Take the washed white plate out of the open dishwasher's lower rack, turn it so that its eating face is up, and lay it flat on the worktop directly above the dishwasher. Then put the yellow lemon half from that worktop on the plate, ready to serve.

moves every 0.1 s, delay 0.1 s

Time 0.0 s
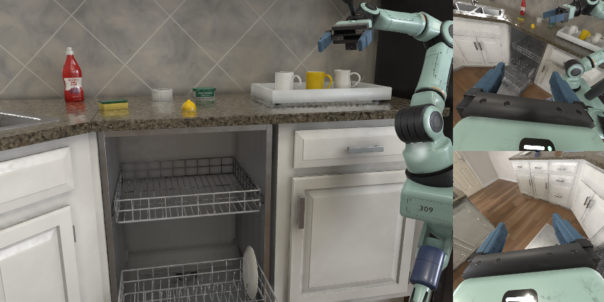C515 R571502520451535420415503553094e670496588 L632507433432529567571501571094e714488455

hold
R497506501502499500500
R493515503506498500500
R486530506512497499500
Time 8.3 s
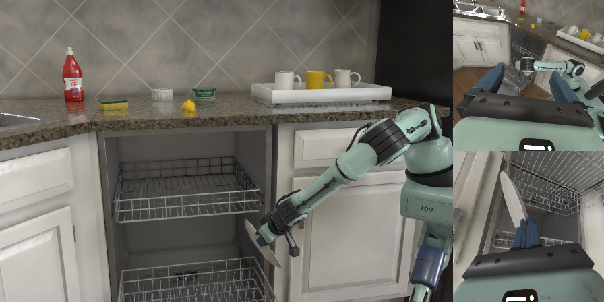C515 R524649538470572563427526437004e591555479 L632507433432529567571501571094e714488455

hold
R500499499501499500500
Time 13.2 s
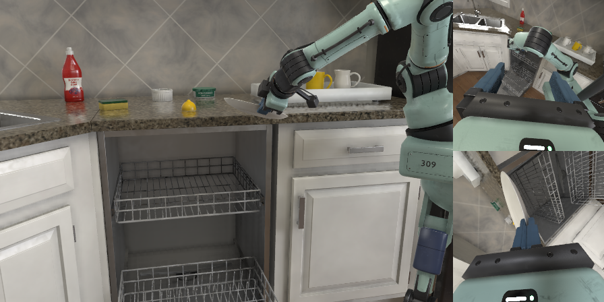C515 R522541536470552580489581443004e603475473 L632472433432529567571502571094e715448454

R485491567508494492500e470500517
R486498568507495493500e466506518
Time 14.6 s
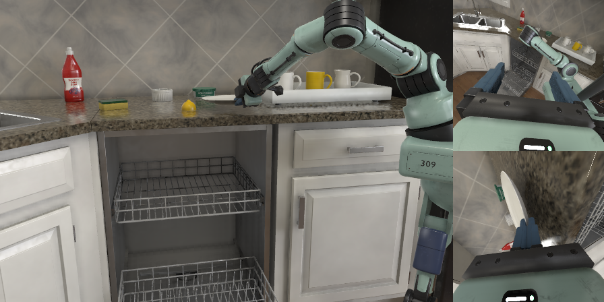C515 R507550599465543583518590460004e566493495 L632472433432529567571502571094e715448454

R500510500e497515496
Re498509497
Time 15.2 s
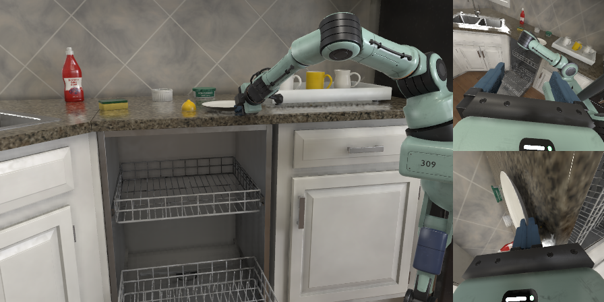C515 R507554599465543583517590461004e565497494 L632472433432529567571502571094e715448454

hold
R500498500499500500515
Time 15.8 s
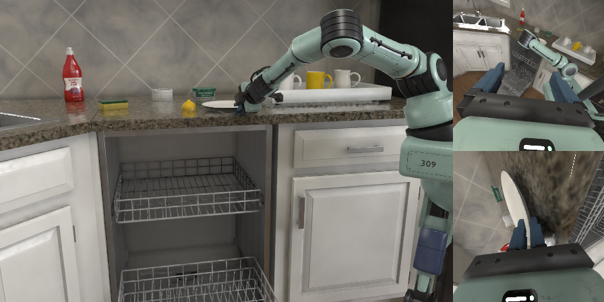C515 R507552598465543583517590460013e566494494 L632472433432529567571502571094e715448454

R508489481501500500500
R508486480502497498500
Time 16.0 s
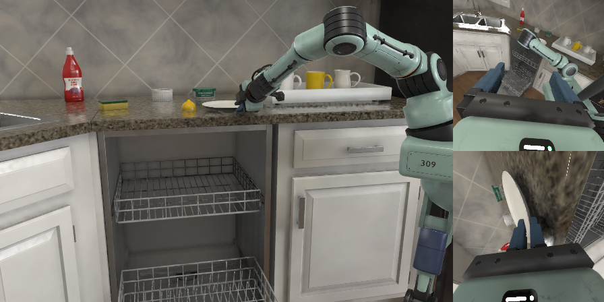C515 R508551595465543583517590460013e568493492 L632472433432529567571502571094e715448454

R506482482504494495505
R503479487506489492500
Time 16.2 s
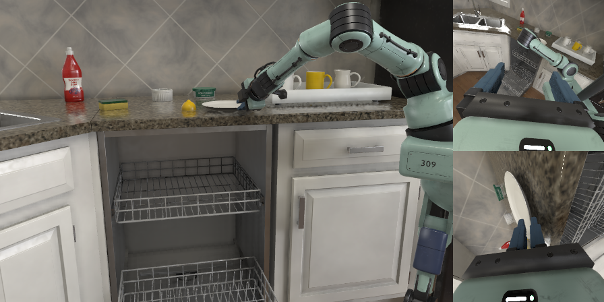C515 R510548592464543583520590462013e571491489 L632472433432529567571502571094e715448454

R501477492508485489509
R499477496509483488500
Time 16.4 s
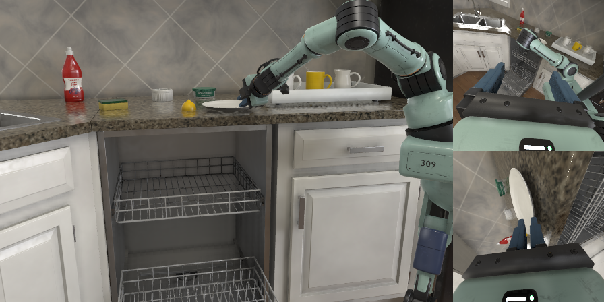C515 R510544591460541582527591468013e573491486 L632472433432529567571502571094e715448454

R498476497510482487513
R498476497510482488500
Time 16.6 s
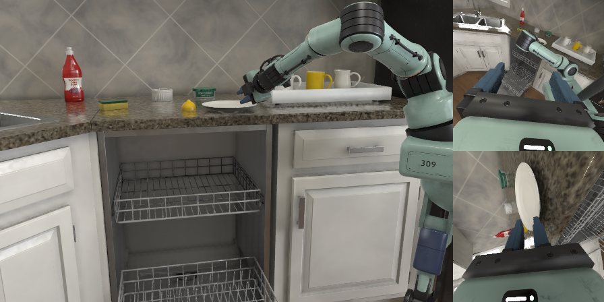C515 R510540590454540580537590476026e574493483 L632472433432529567571502571094e715448454

R499477497510483488503
R497478498509483488500
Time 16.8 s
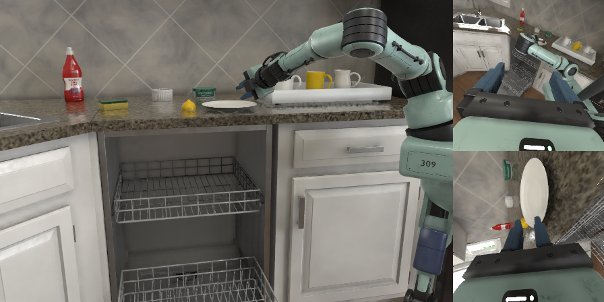C515 R509536590449539577545588485029e575497480 L632472433432529567571502571094e715448454

R495481499509483487504
R492485502509482487500
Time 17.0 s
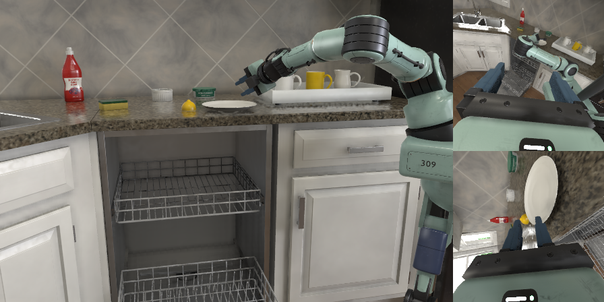C515 R509533589444538574552585495033e575499480 L632472433432529567571502571094e715448454

R489489505510482487505e486527506
R485494508510482488500
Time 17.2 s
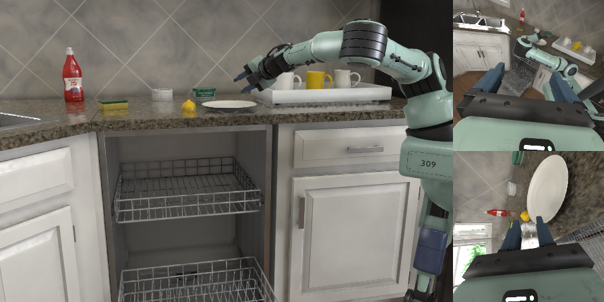C515 R507531590440539570558581505038e573503480 L632472433432529567571502571094e715448454

R482498510510482488504
R480502512509482488500
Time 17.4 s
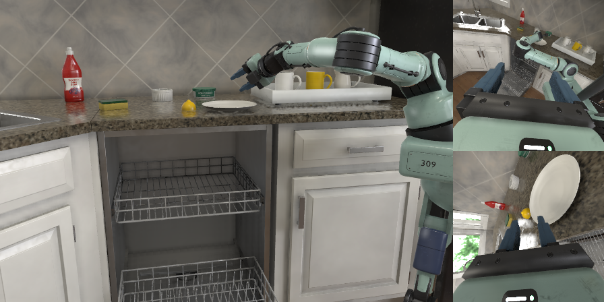C515 R504530591436539566563576516042e569508483 L632472433432529567571502571094e715448454

R479503513509482488505
R479504514509482488500
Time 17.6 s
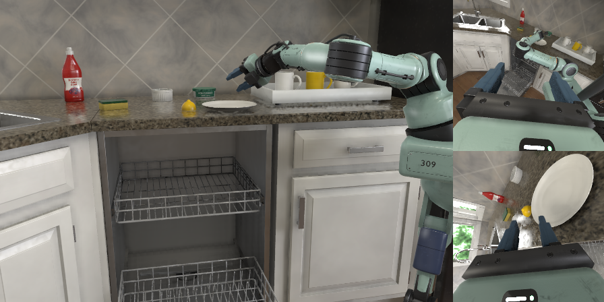C515 R501531593432540561565571526047e566511487 L632472433432529567571502571094e715448454

R479504514509482487504
R479504513510482487500e482514530
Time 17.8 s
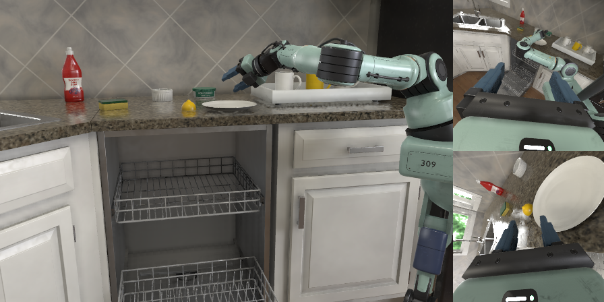C515 R497531595429542556567564537051e562513491 L632472433432529567571502571094e715448454

R479504513510482487505e483513531
R479505513510482488500e485512532
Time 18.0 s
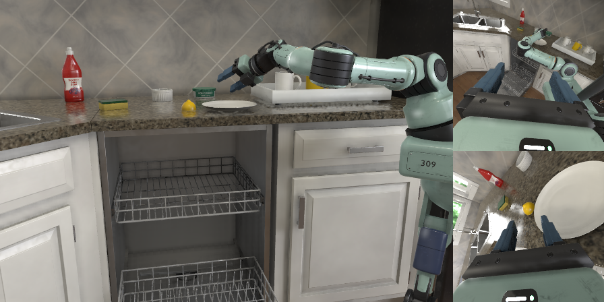C515 R494532597427544552567557548056e559515496 L632472433432529567571502571094e715448454

R479504513509482488504e486508533
R480504513509482488500
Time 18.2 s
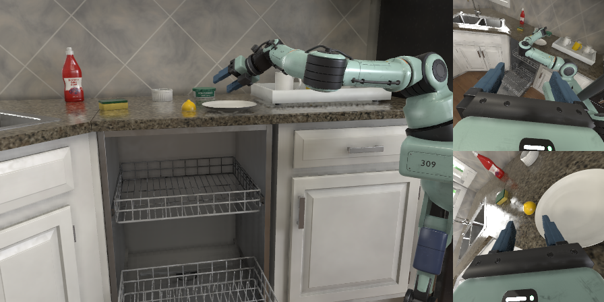C515 R490533599425547546566549558060e557517502 L632472433432529567571502571094e715448454

R480504513509483488505
R480504513509482488500
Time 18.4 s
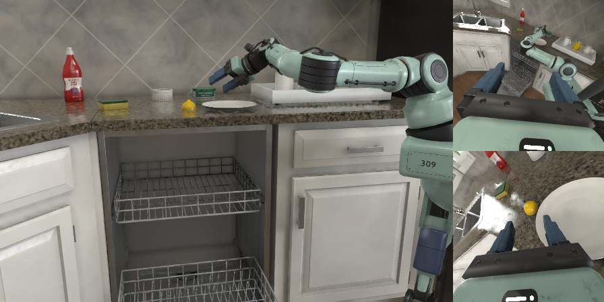C515 R487533602424549541563541566065e555517507 L632472433432529567571502571094e715448454

R480505513509482488504
R481504514509482488500
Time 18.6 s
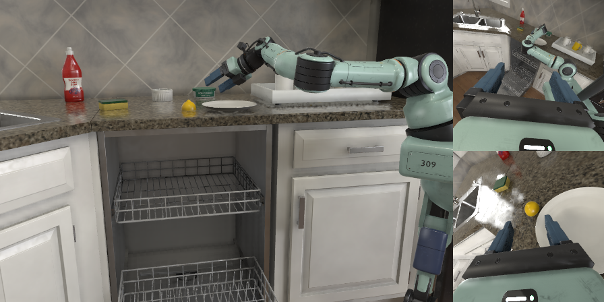C515 R483534604423553536558533575069e553518513 L632472433432529567571502571094e715448454

R481505514509482488504
R481504513510483488500
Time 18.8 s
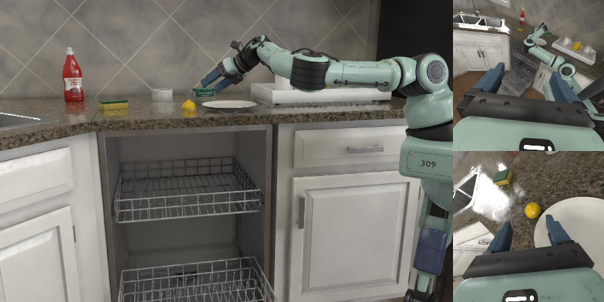C515 R480535606424556531552525582073e552518519 L632472433432529567571502571094e715448454

R480505513510482487505
R480504513509482488500
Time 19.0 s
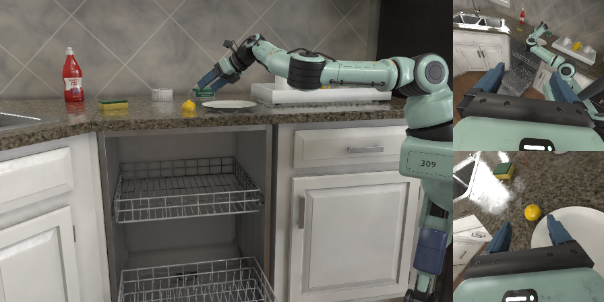C515 R477536608425560527545516588078e551518525 L632472433432529567571502571094e715448454

R482504514509483488500
R485504512507485490500
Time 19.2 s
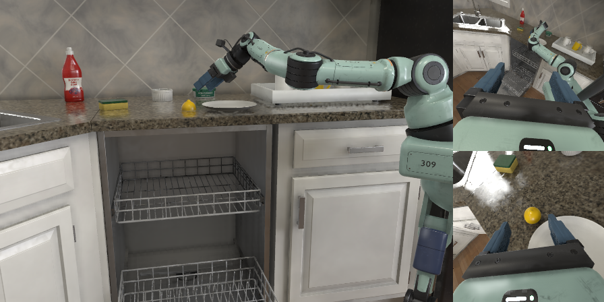C515 R473536610427564523536509593078e550517533 L632472433432529567571502571094e715448454

R488503509506489492500
R493501505504493495500e501502519
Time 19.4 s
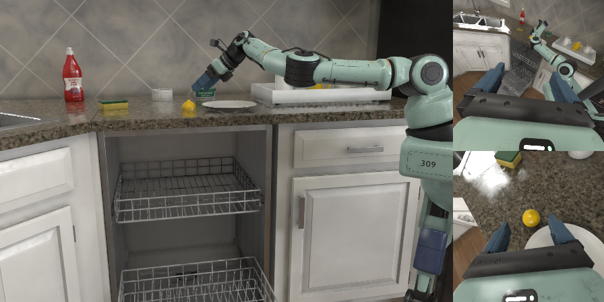C515 R471537612429567520530503595078e550517538 L632472433432529567571502571094e715448454

R497501502502497498503
hold
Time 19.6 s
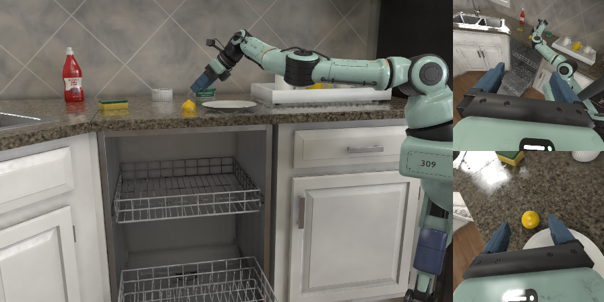C515 R470537613430568519527500596081e551517540 L632472433432529567571502571094e715448454

hold
hold
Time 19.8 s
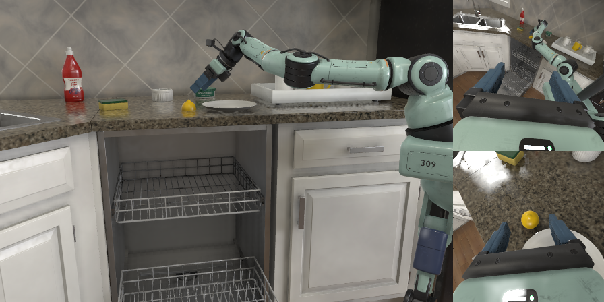C515 R470537612429568519527501596081e550518540 L632472433432529567571502571094e715448454

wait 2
R495504501
R491509502500500500497
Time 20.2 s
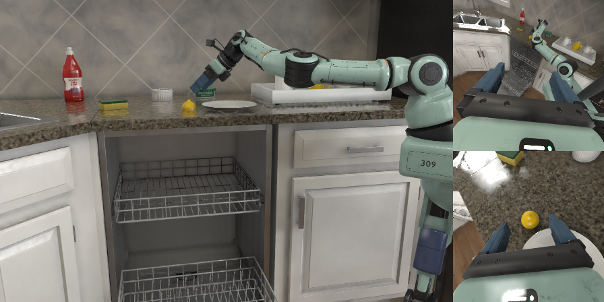C515 R470537612429568519527501596081e550518540 L632472433432529567571502571094e715448454

R484518504
R480524506
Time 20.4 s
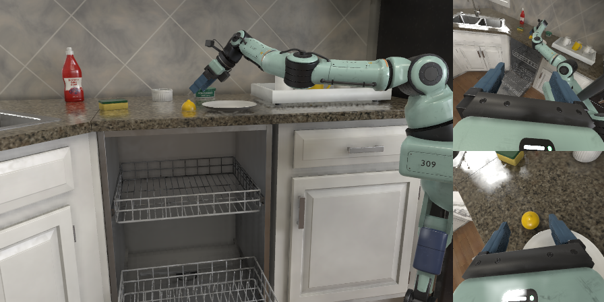C515 R468539613429568519527501596078e551518542 L632472433432529567571502571094e715448454

R479526506
R482525505500499500497
